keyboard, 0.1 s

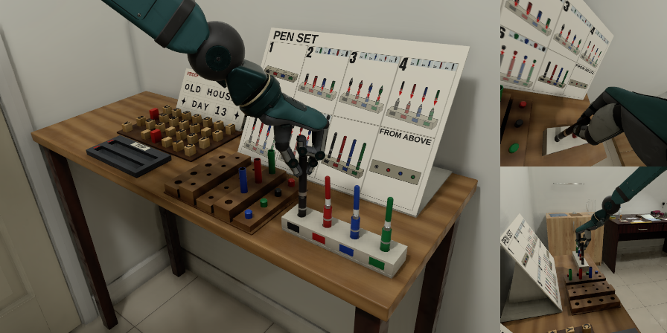R 63 337 592, 3 100 1, 99 -3 15, 0, tips 15 39 123, 16 55 124, 6 45 62. Camera 1257, -3 48 87, 100 7 0

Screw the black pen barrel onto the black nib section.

> d2 j1
